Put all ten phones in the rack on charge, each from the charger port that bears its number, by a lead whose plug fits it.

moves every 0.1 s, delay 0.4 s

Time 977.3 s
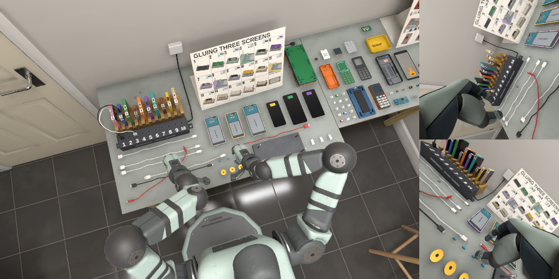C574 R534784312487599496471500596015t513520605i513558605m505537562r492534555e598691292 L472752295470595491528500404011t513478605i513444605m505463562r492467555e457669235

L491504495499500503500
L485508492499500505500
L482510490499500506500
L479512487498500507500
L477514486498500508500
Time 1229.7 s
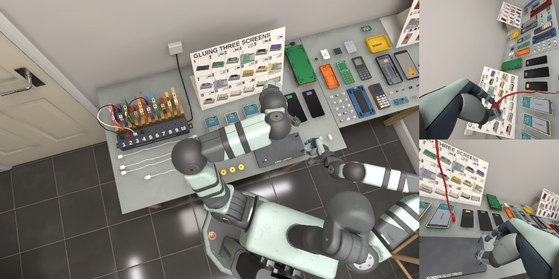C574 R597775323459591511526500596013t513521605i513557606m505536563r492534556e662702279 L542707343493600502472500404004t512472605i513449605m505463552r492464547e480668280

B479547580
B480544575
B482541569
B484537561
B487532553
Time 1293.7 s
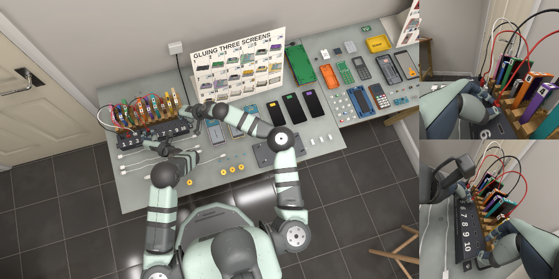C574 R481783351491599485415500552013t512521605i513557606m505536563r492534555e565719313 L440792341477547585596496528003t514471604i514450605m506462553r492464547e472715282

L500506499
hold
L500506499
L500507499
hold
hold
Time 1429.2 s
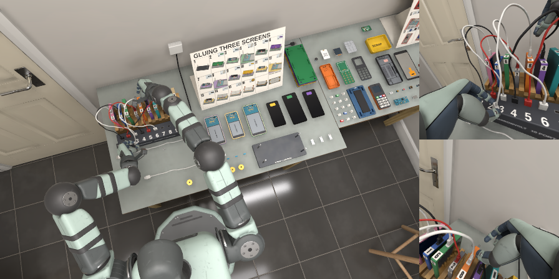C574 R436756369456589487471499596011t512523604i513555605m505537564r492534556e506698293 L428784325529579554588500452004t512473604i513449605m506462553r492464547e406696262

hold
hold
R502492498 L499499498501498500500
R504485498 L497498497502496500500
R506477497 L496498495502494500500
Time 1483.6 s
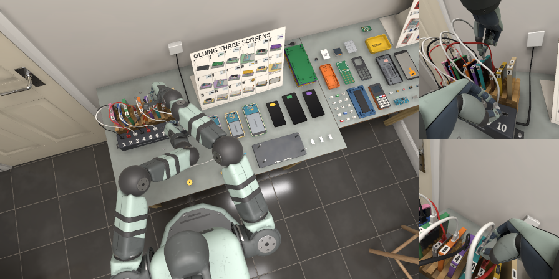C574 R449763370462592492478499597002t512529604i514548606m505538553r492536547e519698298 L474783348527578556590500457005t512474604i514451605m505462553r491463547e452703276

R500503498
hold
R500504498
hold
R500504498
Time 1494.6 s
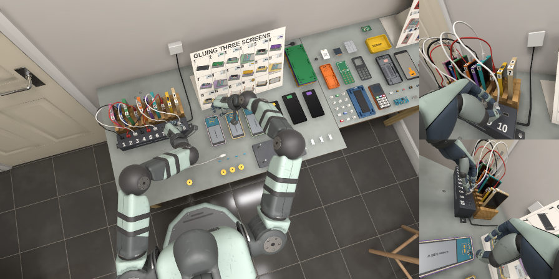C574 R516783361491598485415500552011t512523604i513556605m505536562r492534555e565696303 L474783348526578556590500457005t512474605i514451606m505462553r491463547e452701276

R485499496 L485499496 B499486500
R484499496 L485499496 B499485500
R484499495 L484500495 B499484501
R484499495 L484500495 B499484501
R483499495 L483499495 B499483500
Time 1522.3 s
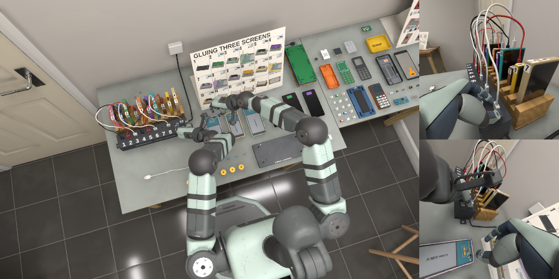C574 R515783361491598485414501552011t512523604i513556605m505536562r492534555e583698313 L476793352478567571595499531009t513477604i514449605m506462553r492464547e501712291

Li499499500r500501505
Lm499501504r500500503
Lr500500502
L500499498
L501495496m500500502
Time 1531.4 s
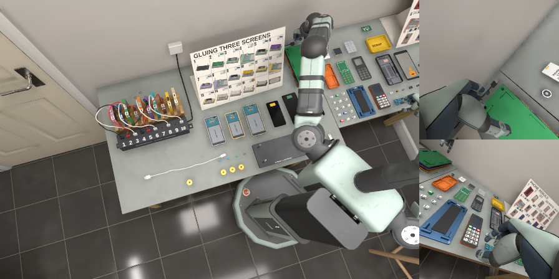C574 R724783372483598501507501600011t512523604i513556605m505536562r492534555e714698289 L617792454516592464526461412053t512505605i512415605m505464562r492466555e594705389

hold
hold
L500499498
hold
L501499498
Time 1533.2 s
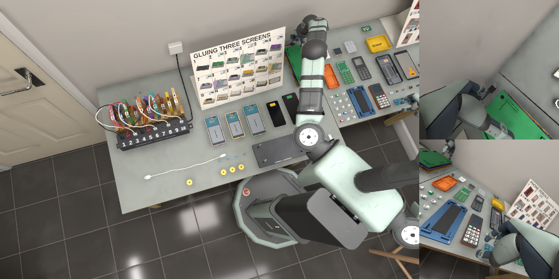C574 R724783372483598500507501600011t512523604i513556605m505536562r492534555e714698289 L617799458516592465527461412059t512511603i512415605m505464562r492466555e598712391

L499503499
L499502499
L499502498
L500503498
L500503498
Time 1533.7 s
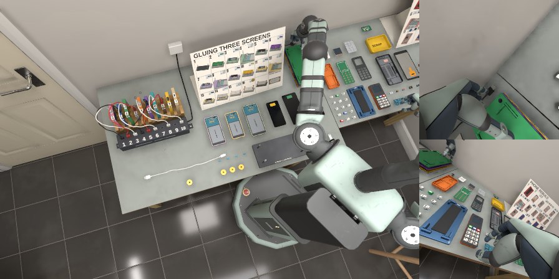C574 R724783372483598500507501600011t512523604i513556605m505536562r492534555e714698289 L618802459516592464527461412059t512511603i512415605m505464562r492466555e599715391

L500503498
L500503498i500496499
L500499498i501495498
Li501495498
L499499499i501495498
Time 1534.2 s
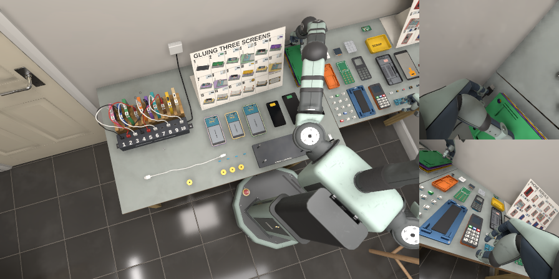C574 R724783372483598500507501600011t512523604i513556605m505536562r492534555e714698289 L618804459516592464527461412059t512511603i512415605m505464562r492466555e599716392

hold
hold
Li500499500
hold
L500499498i500501500
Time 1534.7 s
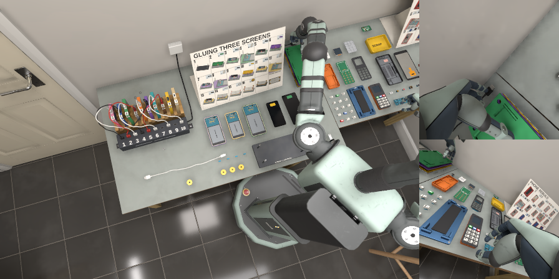C574 R724783372483598500507501600011t512523604i513556605m505536562r492534555e714698289 L618803459516592465527462412061t512510603i513411603m505464562r492466555e599716392

Li500501500
Li500501500
L500497497
L500496496i500502500
L500497495i500501501
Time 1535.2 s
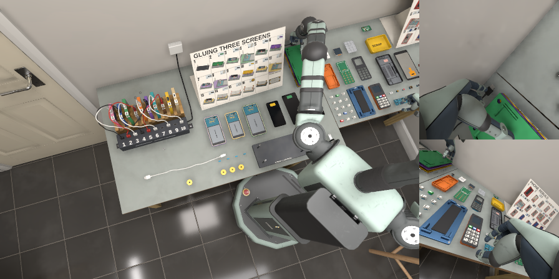C574 R724783372483598500507501600011t512523604i513556605m505536562r492534555e714698289 L618804459516592465527461412061t512511603i513410603m505464562r492466555e599716392

L501499494
L501499495
hold
hold
hold
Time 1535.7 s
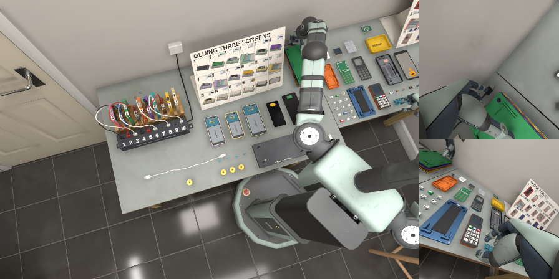C574 R724783372483598500507501600011t512523604i513556605m505536562r492534555e714698289 L618803458516592464527461412061t512511603i513410603m505464562r492466555e599715391

L500500498
L500501498
L500502498
hold
hold
hold
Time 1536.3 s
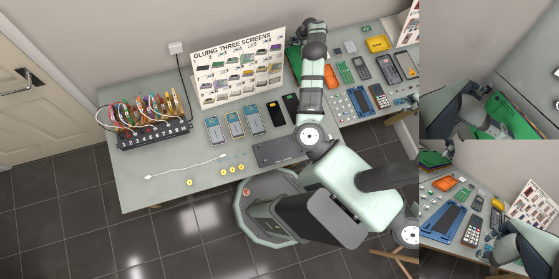C574 R724783372483598501507501600011t512523604i513556605m505536562r492534555e714698289 L618803458516592465527461412060t512511603i513411604m505464562r492466555e598715391

L499500498
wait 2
L500500498
L502500498
L504500499
L506500500i500499500
L507500500
L508500500
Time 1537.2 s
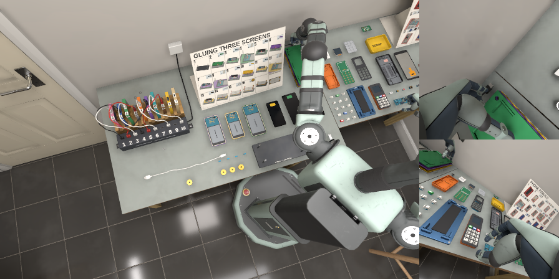C574 R724783372483598500507501600011t512523604i513556605m505536562r492534555e714698289 L618804458516592465527462412060t512511603i513411604m505464562r492466555e598715391

L507500499
L507499500i501499500
L507499500
hold
hold
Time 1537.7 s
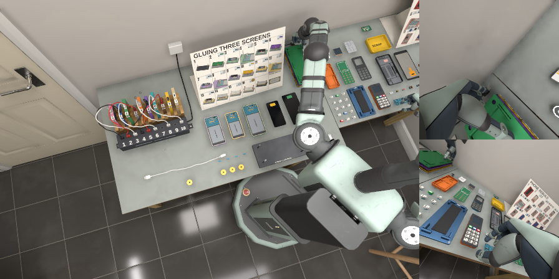C574 R724783372483598501507501600011t512523604i513556605m505536562r492534555e714698289 L621804459516592465527462412060t512511603i512411604m505464562r492466555e602716391

L500498498
hold
hold
L498497498
L496494498
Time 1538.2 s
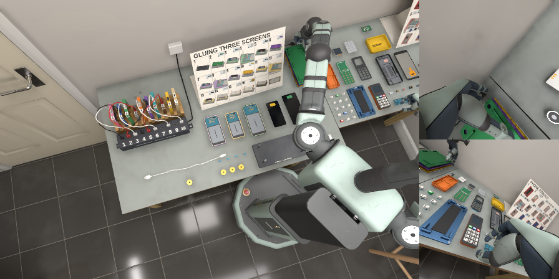C574 R724783372483598501507501600011t512523604i513556605m505536562r492534555e714698289 L623804459516592464527461412061t512511603i513411604m505464562r492466555e603717391

L491493497
L487495495
L484498495
L484499496
L486499496
L489500495
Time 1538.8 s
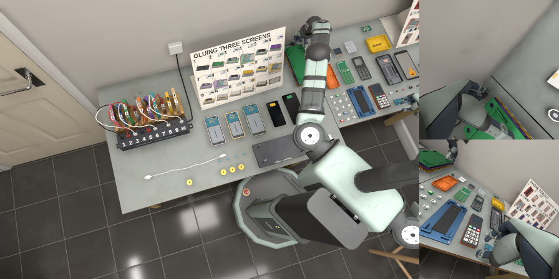C574 R724783372483598500507501600011t512523604i513556605m505536562r492534555e714698289 L621802459516592465526461412061t512511603i513411604m505464562r492466555e600715391

L493499497
hold
L499499498
hold
hold
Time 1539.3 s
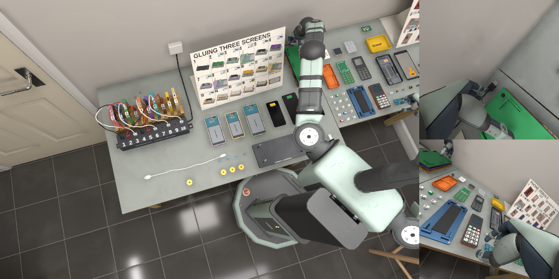C574 R724783372483598500507501600011t512523604i513556605m505536562r492534555e714698289 L614802457516592465526461412061t512511603i513411604m505464562r492466555e595713391

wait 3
L500500499
L501501499
L501502498
L500502498
L500501498
L500501498
L501501498
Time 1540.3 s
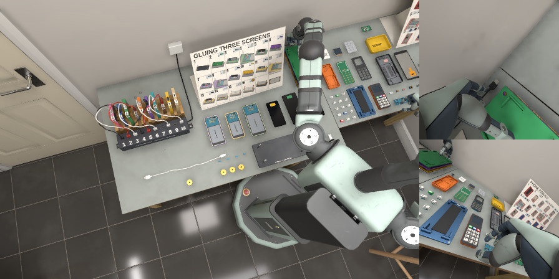C574 R724783372483598500507501600011t512523604i513556605m505536562r492534555e714698289 L614803458516592464527461412061t512511603i513411604m505464562r492466555e596714391

L501502498
L501502498i500501500
L500498498
hold
hold
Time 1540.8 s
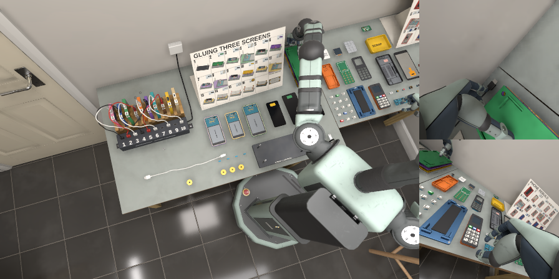C574 R724783372483598501507501600011t512523604i513556605m505536562r492534555e714698289 L614804457516592465527461412061t512511603i513411604m505464562r492466555e596714391

hold
hold
Li501500500
hold
Li501501500
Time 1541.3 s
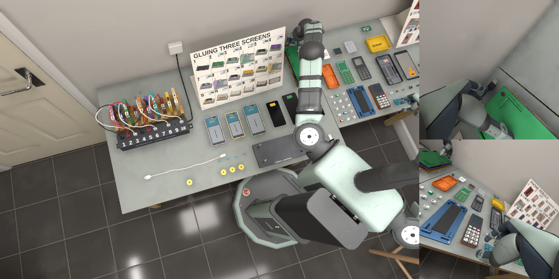C574 R724783372483598500507501600011t512523604i513556605m505536562r492534555e714698289 L614804458516592465527461412060t512511603i512411603m505464562r492466555e596714391

L502499499
L505500500
L507500500i500502501
L506499500i500503501
L506499500i501505502
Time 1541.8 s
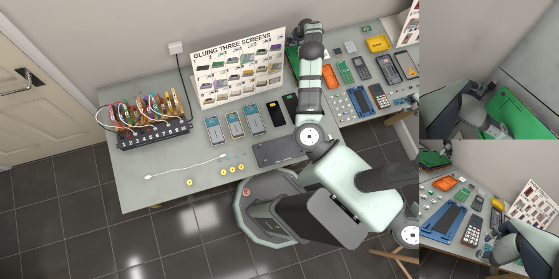C574 R724783372483598500507501600011t512523604i513556605m505536562r492534555e714698289 L614804457516592465527461412061t512511603i513411603m505464562r492466555e596714391

L506499500i501505501
L506499500i500505501
L506499500
Li500497500
L502499499i500495499
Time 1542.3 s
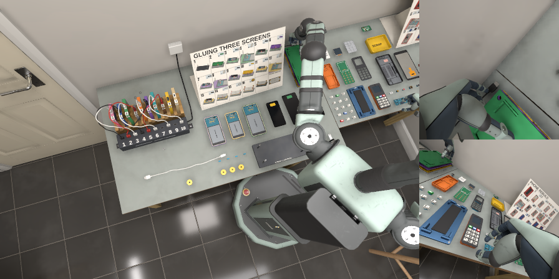C574 R724783372483598501507501600011t512523604i513556605m505536562r492534555e714698289 L617804458516592465527461412059t512511603i513415604m505464562r492466555e598716392

Li500495498
Li500496499
hold
Li500498500
Li500504501
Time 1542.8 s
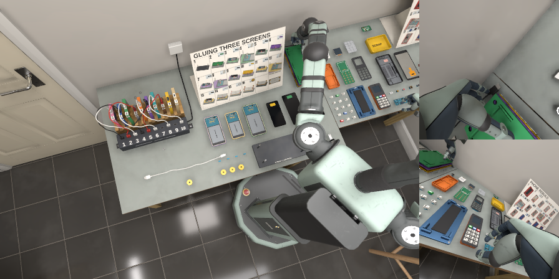C574 R724783372483598500507501600011t512523604i513556605m505536562r492534555e714698289 L620805459516592464527461412058t512510603i513415605m505464562r492466555e600717392

Lt500496501i500505501
L502499499
L505499500t500495501
L508499500
L510499500
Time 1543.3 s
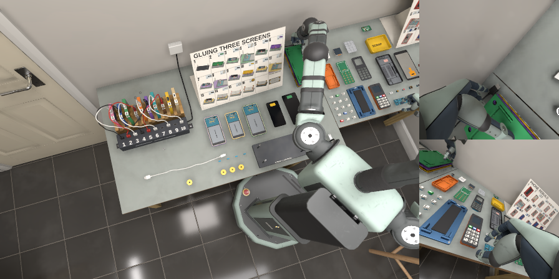C574 R724783372483598500507501600011t512523604i513556605m505536562r492534555e714698289 L620805459516592464527461412059t512510603i513414605m505464562r492466555e600717392

L510499499
L510499499t501498500
L510499499t502497501
L510499500
L509499500
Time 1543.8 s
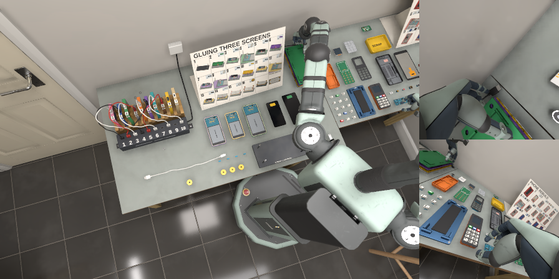C574 R724783372483598501507501600011t512523604i513556605m505536562r492534555e714698289 L622805460516592464527461412053t512506604i513416605m505464562r492466555e603719392

L507499499t500501500
hold
hold
hold
hold
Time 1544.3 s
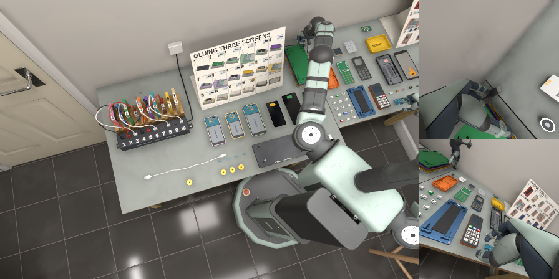C574 R724783372483598500507501600011t512523604i513556605m505536562r492534555e714698289 L628805461516592464527461412051t513504605i513416605m505464562r492466555e607721391

hold
L499498499
L498498499
L498498498
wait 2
L497499496
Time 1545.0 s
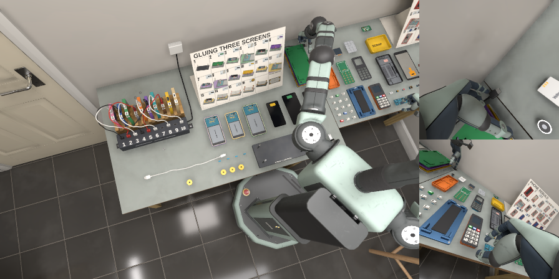C574 R724783372483598500507501600011t512523604i513556605m505536562r492534555e714698289 L628805461516592464527461412052t513505605i513416605m505464562r492466555e608721391

L494500494
L496500493
L501500493
L505500494
L508499496
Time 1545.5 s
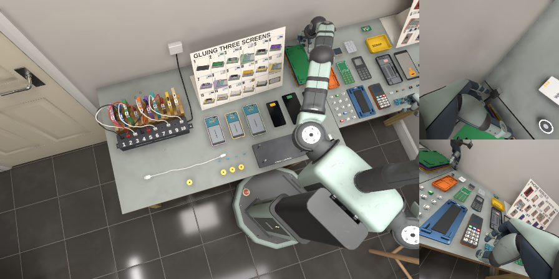C574 R724783372483598500507501600011t512523604i513556605m505536562r492534555e714698289 L628805461516592465527461412052t513505605i513416605m505464562r492466555e607721391

L509500496
L509501497m500499501
L508500498
L508499497
L508498497r500500501
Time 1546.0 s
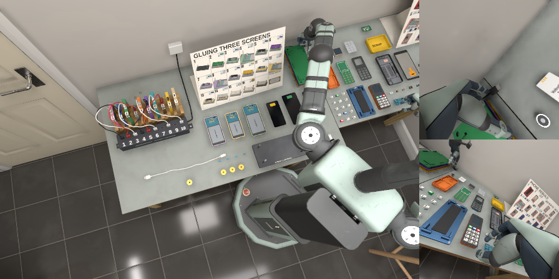C574 R724783372483598501507501600011t512523604i513556605m505536562r492534555e714698289 L628805459516592465527461412053t513505605i513416605m505464562r492466555e606719391

L508499497
Lr500501500
L502500497
hold
hold
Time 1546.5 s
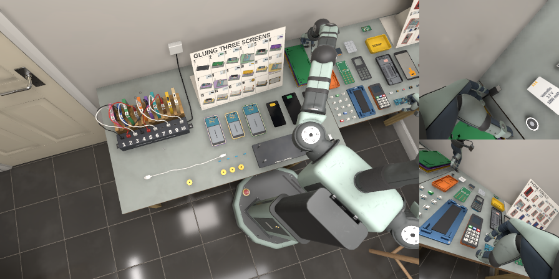C574 R724783372483598501507501600011t512523604i513556605m505536562r492534555e714698289 L633805458516592465527461412053t513505605i513416605m505463563r492466556e610720390

hold
L501498498
L504498498
L507498498
L508498499
L509498498
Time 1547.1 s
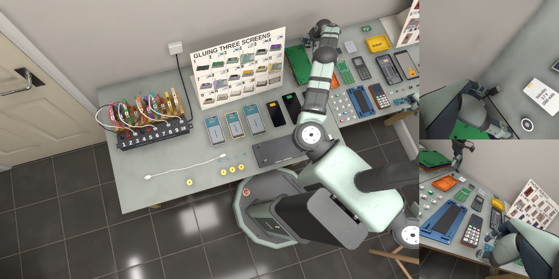C574 R724783372483598500507501600011t512523604i513556605m505536562r492534555e714698289 L634805458516592464526461412053t513505605i513416605m505463563r492467555e610721390

L509498498
L509498498
L508499498
hold
hold
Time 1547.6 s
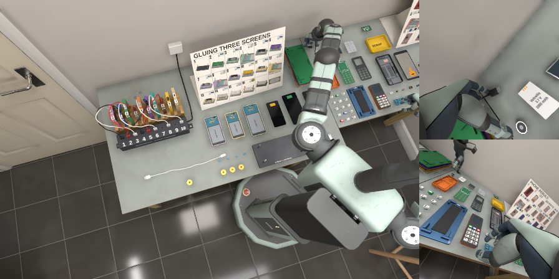C574 R724783372483598500507501600011t512523604i513556605m505536562r492534555e714698289 L638805458516592464527461412053t513505605i513416605m505463563r492467555e614722390

hold
L500496499502501499500t500499500i500503501
L500493499504502497500t500495500i500505501
L500490500506503494500t500492500i500506500
L500489501507503493500t500490500i500506500
